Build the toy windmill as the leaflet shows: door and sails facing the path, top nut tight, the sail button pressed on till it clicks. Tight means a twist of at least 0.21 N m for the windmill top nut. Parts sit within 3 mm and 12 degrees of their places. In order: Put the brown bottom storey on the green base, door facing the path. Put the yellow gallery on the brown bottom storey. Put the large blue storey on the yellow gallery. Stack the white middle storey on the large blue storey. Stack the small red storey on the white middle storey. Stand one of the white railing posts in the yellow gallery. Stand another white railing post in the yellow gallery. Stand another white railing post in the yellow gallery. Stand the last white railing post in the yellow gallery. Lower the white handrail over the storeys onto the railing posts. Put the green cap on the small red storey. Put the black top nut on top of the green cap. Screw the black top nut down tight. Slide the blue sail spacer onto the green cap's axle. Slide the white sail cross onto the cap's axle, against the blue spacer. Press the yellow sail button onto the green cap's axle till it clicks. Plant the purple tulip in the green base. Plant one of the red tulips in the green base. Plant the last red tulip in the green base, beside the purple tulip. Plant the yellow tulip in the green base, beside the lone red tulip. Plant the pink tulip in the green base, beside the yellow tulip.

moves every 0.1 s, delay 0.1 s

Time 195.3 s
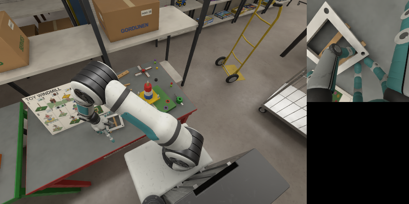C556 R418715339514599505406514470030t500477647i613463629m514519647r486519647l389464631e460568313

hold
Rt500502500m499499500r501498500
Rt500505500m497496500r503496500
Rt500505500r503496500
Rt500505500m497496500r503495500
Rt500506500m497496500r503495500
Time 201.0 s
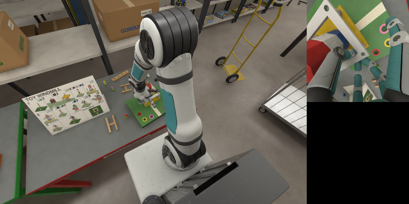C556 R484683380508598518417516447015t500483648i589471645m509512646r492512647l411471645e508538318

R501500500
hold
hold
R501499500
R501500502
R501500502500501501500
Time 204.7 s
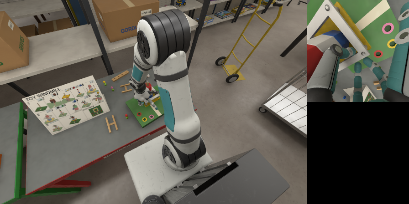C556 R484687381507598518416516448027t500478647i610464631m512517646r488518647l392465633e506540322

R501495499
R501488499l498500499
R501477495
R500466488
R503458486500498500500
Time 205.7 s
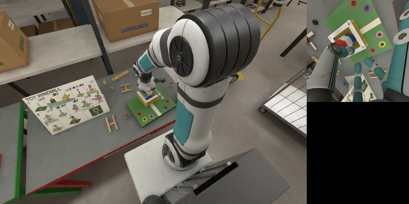C556 R494657379505597522422518441036t500474647i613463630m515521647r485520647l387464629e521529297

R558516514496505500500t500489500m507510500r493510500
R554530516495506500500t500489500m507510500r493509500
R550538518495506500500
R546542518495506500500
R543543519496506501500
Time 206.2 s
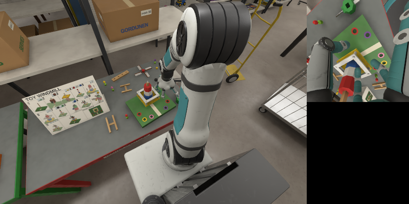C556 R523670387505599513416511446066t500458647i613463630m524533647r476533647l387464629e525532308

R542543519496505501500
R543543519496505501500
R544542520496504501500
R541534518496503502500
R535522515496501502500
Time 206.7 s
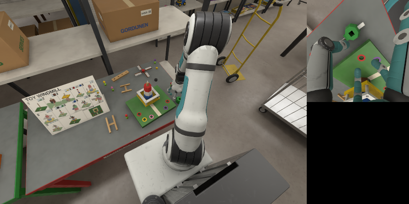C556 R546693397502600503412504453068t500458647i613463630m525534647r475534647l387464629e534545335

R524515509498499502500
R510515503
R501513500
R499506499500500499500
hold
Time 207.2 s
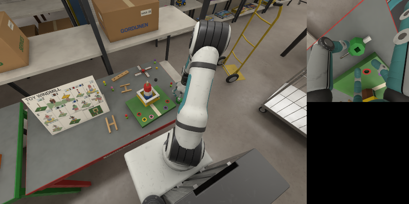C556 R554701401500600500412500453068t500458647i613463630m525534647r475534647l387464629e541554344

hold
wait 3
R499499499
hold
hold
hold
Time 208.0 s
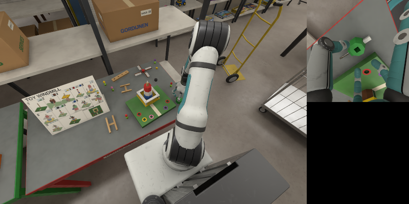C556 R554701401500600500412500453068t500458647i613463630m525534647r475534647l387464629e541555344

R500511500
R499522501500499500500
R499525501500498501500
R500522500
R501517498
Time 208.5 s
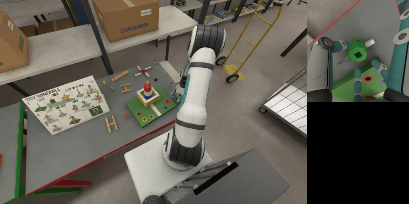C556 R554710402500600500413499451068t500458647i613463630m525534647r475534647l387464629e542560349

R500512498
R500506499
R500501499
hold
Rt500502500m498498500r502498500
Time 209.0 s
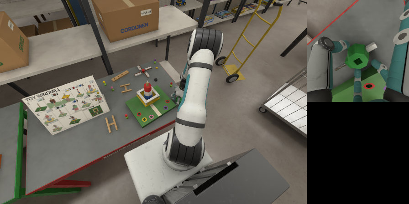C556 R554715401499600500413499451068t500458647i613463630m525534647r475534647l387464629e543564352

Rt500506500m496495500r504496500
Rr503496500
Rt500506500m497495500r503495500
Rt500506500m496495500r503495500
Rt500506500m496495500r503495500
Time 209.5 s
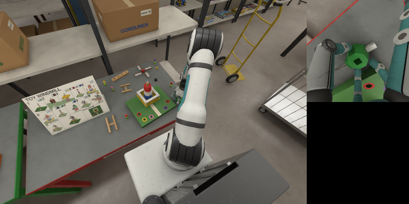C556 R554715401500600500413499451055t500465647i613463630m521529647r479529647l387464629e543564352

Rt500506500m496495500r504495500
Rt500506500m496495500r504495500
Rt500501499m499498499r501499499
Rt500505497i499500500m497495497r503496497l502500502
Rt500509496i496501503m495492496r505493496l505501504
Rt500512495i494502505m493491496r506492496l506502505
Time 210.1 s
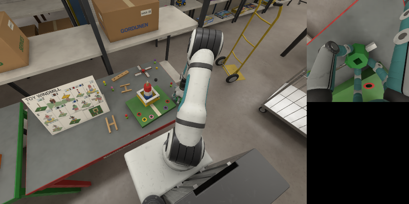C556 R554715401499600500413499451045t500470647i612464630m518524647r482525647l387464629e543564352

Ri494502505l506502505
Ri494502505l506502505
Ri494502505l506502505
Ri494502504l506502504
Ri494502504l506502504
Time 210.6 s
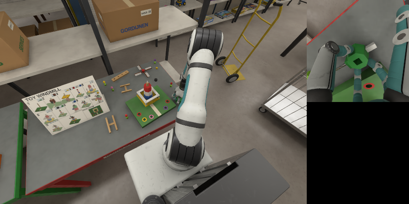C556 R554715401500600500413499451043t500471646i604466637m517524647r482524646l396466637e543564352

R500498499i494502504l506502504
R500493499i493502504m494492496l506502504
R499485499
R499476500500501500500i496502502
R498470499500504500500i496502502
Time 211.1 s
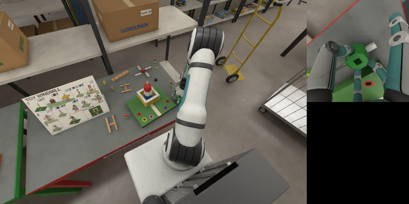C556 R554712401500600500413500451043t500471646i594469643m517524647r482524646l405469643e543562350

R496468498500513500500
R493470498500523500500
R489470499500528500500
R485470499499529501500
R482470500499529501500
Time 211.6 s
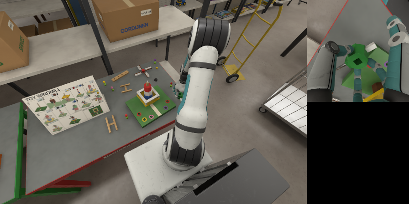C556 R551696401500600500402500480043t500471646i590471645m517524647r482524646l406470644e539551341

R481470500499528501500
R480470499499528501500
R479470499500529500500
R478470499500529500500
R478470499499529501500
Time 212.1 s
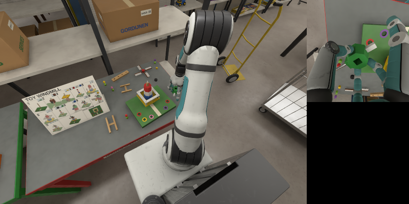C556 R540680401499600500406499534043t500471646i590471645m517524647r482524646l406470644e533543332

R478471499499529501500
R479470499500529501500
R478471499500529501500
R478472498499529502500
R477472498499529502500
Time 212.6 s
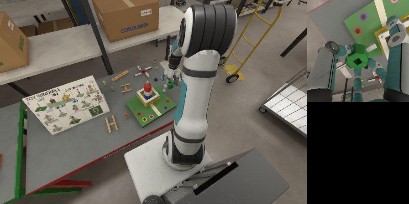C556 R528664401498600500438498578043t500471646i590471645m517524647r482524646l406470644e528537322

R477471497500528501500
R478471497500528501500
R478473497499529501500
R477475497499529501500i499500500m493492496
R476477498499529501500
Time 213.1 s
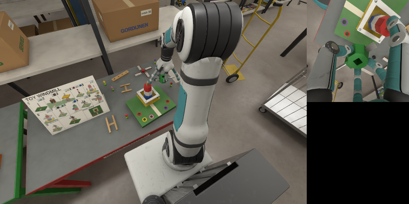C556 R515649400497600501488498599043t500471646i590471645m517524647r482524646l406470644e525533313

R474479497499529501500
R473481497499529501500
R473486496499529501500
R473492495499528500500
R475498493499528499500
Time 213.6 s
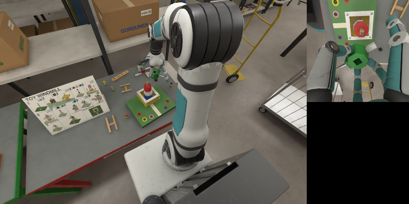C556 R500639399496600502542500591043t500471646i589471645m517524647r482524646l406470644e522532308

R478501493499528499500
R485503495499524499500
R492506497500518499500
R497510499500510499500
R500513499
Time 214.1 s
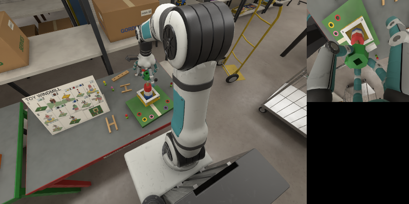C556 R490640397500600501578499563043t500471646i589471645m517524647r482524646l406470644e519532309

R502509499
hold
hold
R501499499
hold
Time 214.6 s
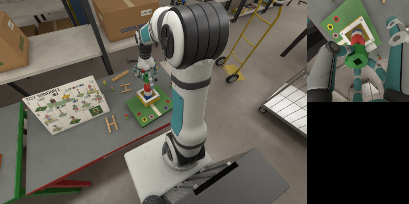C556 R490644397500600501580499561043t500471646i589471645m517524647r482524646l406470644e518533311

Rr507493497
hold
R502499499
hold
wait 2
R502505500
